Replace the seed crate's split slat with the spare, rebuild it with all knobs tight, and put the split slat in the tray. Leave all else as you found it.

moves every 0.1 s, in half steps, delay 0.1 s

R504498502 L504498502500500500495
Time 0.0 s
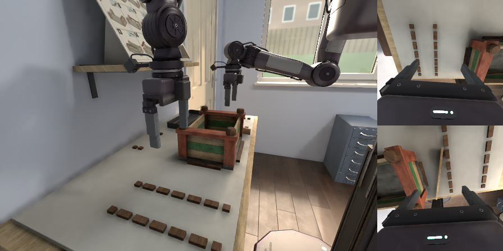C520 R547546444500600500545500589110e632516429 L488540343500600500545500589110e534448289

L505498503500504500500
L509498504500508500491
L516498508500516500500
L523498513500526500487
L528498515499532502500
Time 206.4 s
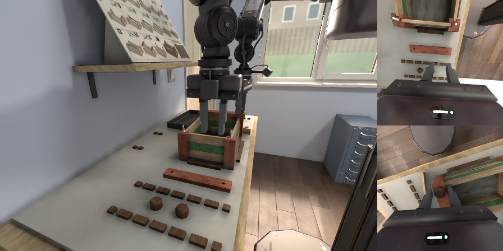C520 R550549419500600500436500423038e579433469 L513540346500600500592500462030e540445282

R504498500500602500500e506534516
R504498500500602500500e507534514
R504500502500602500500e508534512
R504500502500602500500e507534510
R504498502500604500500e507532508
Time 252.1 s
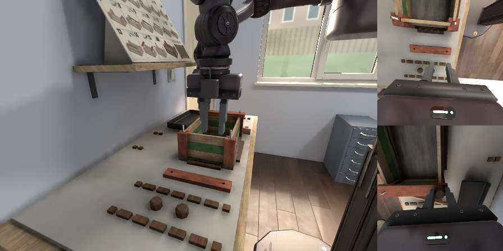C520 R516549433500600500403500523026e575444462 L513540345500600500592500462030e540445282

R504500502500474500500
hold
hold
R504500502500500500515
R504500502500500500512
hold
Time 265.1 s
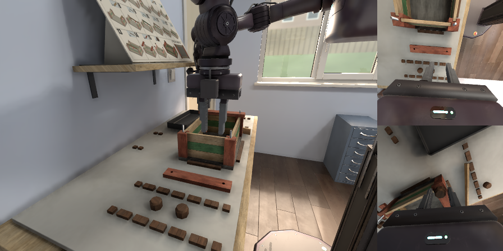C520 R515549433501600500570499571038e578458466 L513540346500600500592500462030e540445282

hold
hold
hold
hold
R504498500500484500500
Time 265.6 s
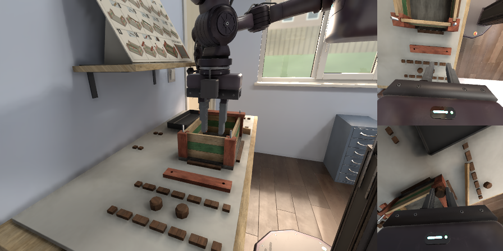C520 R515549433500600500570500571026e578458466 L513540346500600500592500462030e540445282

R504498500500462500500
R504498500500436500500
R504498500500412500500e488468488
R504498500500400500500e487458485
R504498500500398500500e490466484
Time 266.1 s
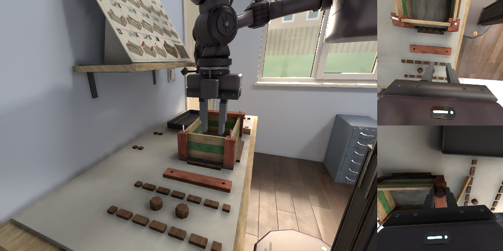C520 R515549433500600500521500598026e577455466 L513540346500600500592500462030e540445282

R504498502500398500500e491474485
R504498502500398500500
R504498502500398500500
R505498503500396500500
R505498503500398500500
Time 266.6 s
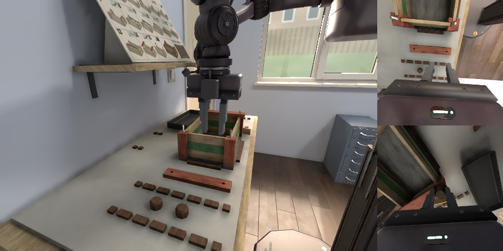C520 R516549433500600500431500572026e575446464 L513540345500600500592500462030e540444282

R505498503500398500500
R504500502500414500500
R504500502500434500500
R504500502500460500500
hold
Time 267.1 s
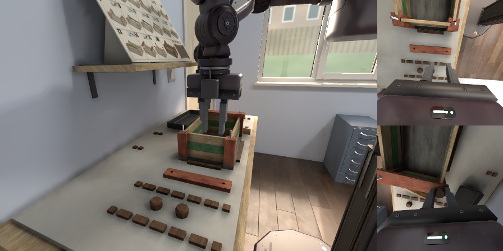C520 R516549433500600500400500502026e574441461 L513540345500600500592500462030e540444282

hold
R503500503500500500514
R503500503500500500512
hold
R504498502
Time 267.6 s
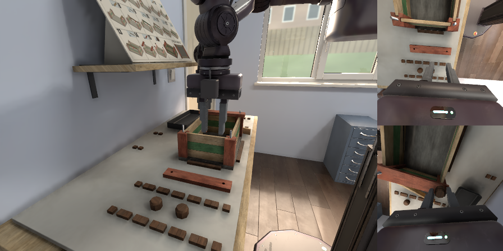C520 R516549433500600500400500498038e574440461 L513540345500600500592500462030e540444282

R504498500500502500500
R504498500499518502500
R504498500499538502500
R504498502500564500500e498516499
R502498501500588500500
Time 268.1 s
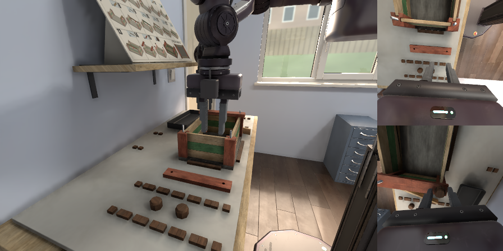C520 R516549433500600500402500519038e575441462 L513540346500600500592500462030e540444282

R503498499500600500500
R506500501500602500500
R504498502500602500500
R504498502500602500500e501524498
R504498500500602500500e499522497
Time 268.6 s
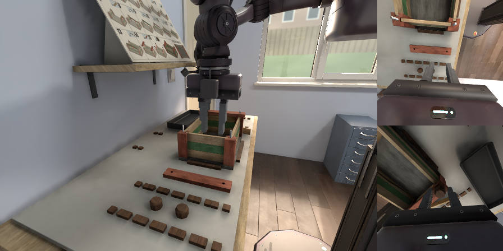C520 R516549433500600500459500591038e576449465 L513540346500600500592500462030e540444282

R504498500500602500500e501526498
R504498502500602500500e502528496
R504500502500602500500e503526495
R505500503500586500500e503522495
R504498502500564500500e501514494
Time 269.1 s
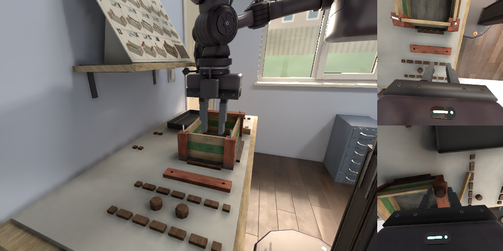C520 R516549433500600500551500586038e577455466 L513540346500600500592500462030e540445282

R504498500500538500500
R503498499500514500500
hold
R504498500499500502500
R505498503499500502462
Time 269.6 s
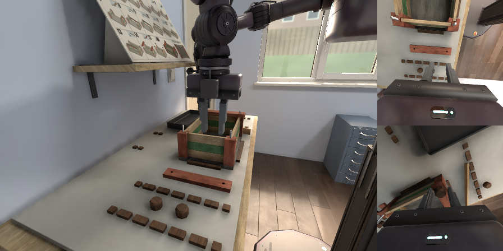C520 R515549433501600500570499571038e578457466 L513540345500600500592500462030e540445282

hold
hold
hold
R503498499
hold
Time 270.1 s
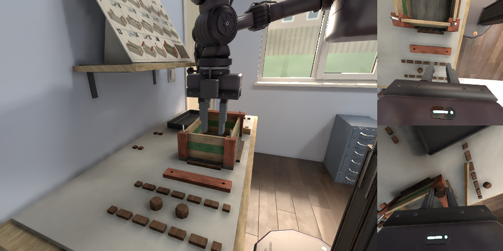C520 R516549433500600500570500571026e578457466 L513540346500600500592500462030e540445282

hold
R504498500500484500500
R504500500500462500500
R503500499500436500500
R503498499500412500500
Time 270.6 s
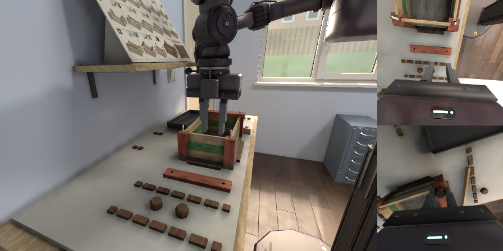C520 R516549433500600500554500584026e578457466 L513540346500600500592500462030e540445282

R503498499500402500500e491476487
R504498500500398500500e490472489
R504498500500398500500e491474487
R504498500502398501500e491474485
R504498500500398500500
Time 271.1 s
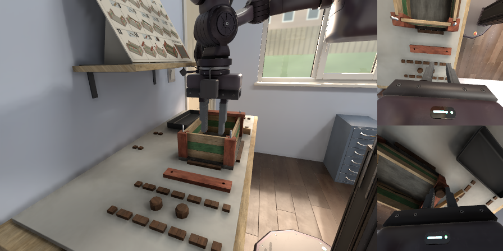C520 R516549433500600500464500593026e576450465 L513540346500600500592500462030e540445282

R504498502500398500500
R504498502500396500500
R504498502500398500500
R504498502500414500500e491474481
R504498502500434500500
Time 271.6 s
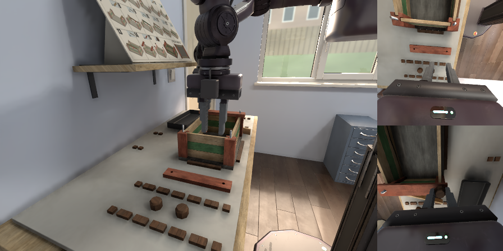C520 R516549433500600500403500523026e575443462 L513540345500600500592500462030e540444282

R504500502500462500500
R504500502500486500500
hold
hold
R504500502500500500515
R504500502500500500512
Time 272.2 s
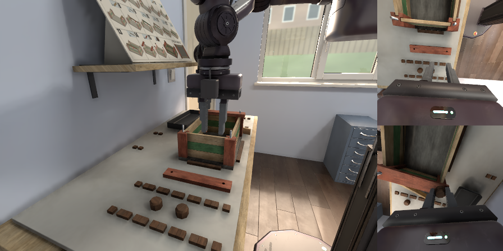C520 R516549433500600500400500499026e574440461 L513540346500600500592500462030e540444282

hold
hold
R504498502499508502500
R504496502499528502500
R504498500500550500500
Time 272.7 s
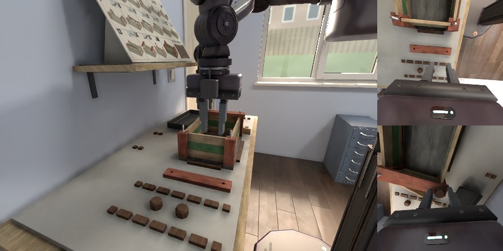C520 R516549433500600500400500504038e574440461 L513540346500600500592500462030e540444282

R504500500500576500500
R504500502500596500500
R504498502500602500500e501528503
R504498502500602500500e500526500
R504498502500602500500e500528500
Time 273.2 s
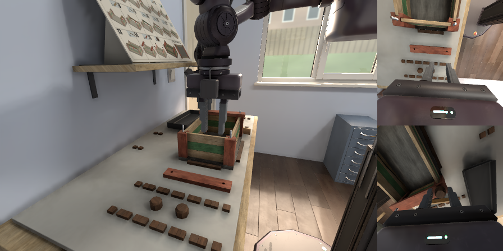C520 R516549433500600500434500575038e576446464 L513540346500600500592500462030e540444282

R504500500500602500500e501530498
R504498500500602500500e501528498
R504498502500602500500e503526497
R504498502500602500500e502526496
R504498502500596500500e503524495
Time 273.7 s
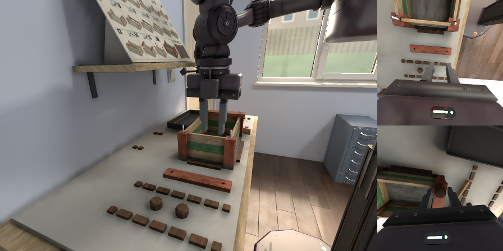C520 R515549433500600500525500597038e577453466 L513540346500600500592500462030e540445282

R504500502500576500500e501520494
R504498500500552500500e499510493
R504498500500526500500
hold
hold
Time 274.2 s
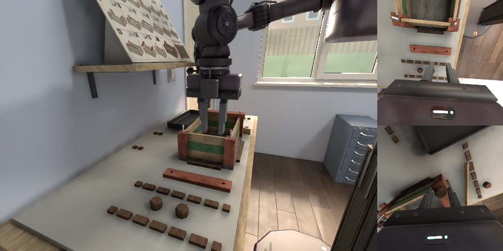C520 R516549433501600500570499571038e578457466 L513540346500600500592500462030e540445282

R504498500499500502462
hold
hold
hold
hold
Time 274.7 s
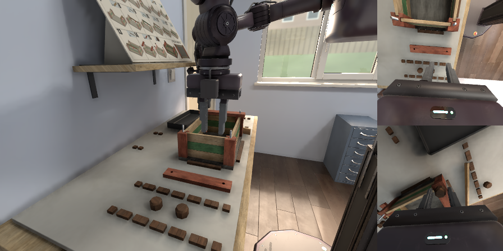C520 R516549433500600500570500571037e578457466 L513540346500600500592500462030e540445282

hold
R504498502500498500500
R504498502500484500500
R504498502500462500500
R502498501500436500500
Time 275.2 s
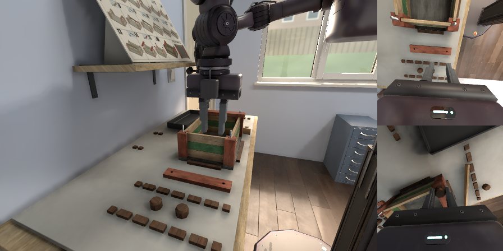C520 R516549433500600500563500577026e578457466 L513540345500600500592500462030e540445282

R502498501500414500500
R504498502500402500500e491476487
R504498500500398500500e491472487
R504498500500398500500e492474488
R504498502499398502500e492478490
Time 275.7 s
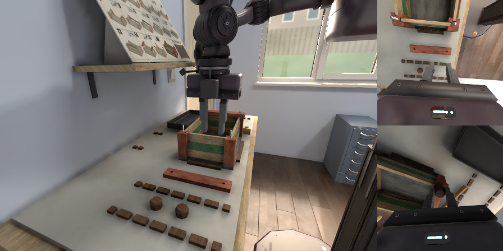C520 R516549433500600500483500598026e576451465 L513540346500600500592500462030e540444282

R504498502499396502500e492476490 Le495500502
R503500499500398500500e491476481
R503498499500398500500e491478481
R502498501500398500500e491476481
R502500501500414500500
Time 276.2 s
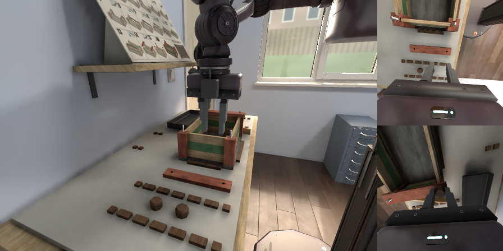C520 R516548433500600500408500540026e575444463 L513540346500600500592500462030e540445282

R504500502499436502500
R504498500499462502500
R504498502500484500500
hold
hold
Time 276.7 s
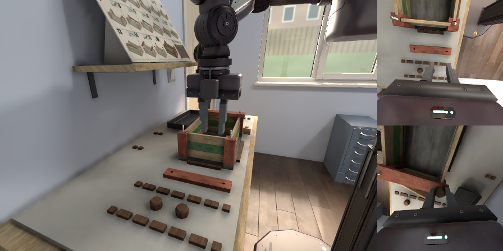C520 R516549433500600500400500498026e574440461 L513540346500600500592500462030e540444282

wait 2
R503496499
R503494499
R503492499
hold
R504494500
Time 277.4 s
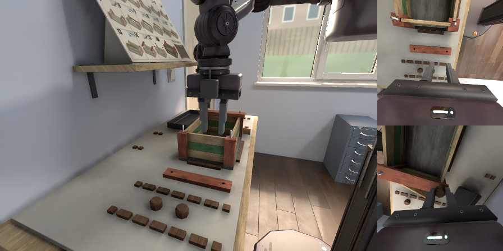C520 R516548433500600500400500499026e574440461 L513540346500600500592500462030e540444282

R504492500
R504494502
R504496502
hold
hold
R504494502
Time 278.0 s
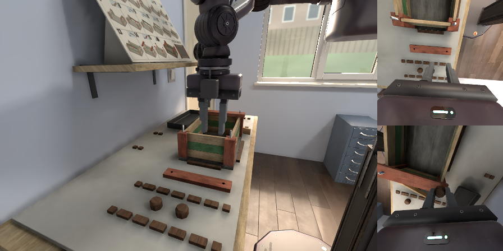C520 R516547433500600500400500499026e575439461 L513540345500600500592500462030e540444282

R505488503
R511484509500504500500
R518484519500508500500
R529490538500516500500
R543498555500522500500
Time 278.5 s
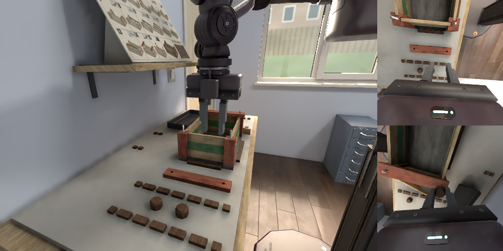C520 R517544435500600500400500502026e576437464 L513540345500600500592500462030e540444282

R550506567500526500500e531496556
R551514570500526500500e534500555
R549524565500522500500e533510548
R545536560500518500500e528518539
R541544559500514500500
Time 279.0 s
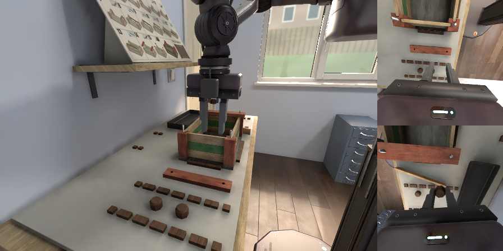C520 R529547452500600500403500524026e585436480 L513540346500600500592500462030e540444282

R538548555500512500500
R535552553500512500500
R531550552500510500500e527546528
R523550535500506500500e517546515 Le497504503
R516550518500504500500e501538498
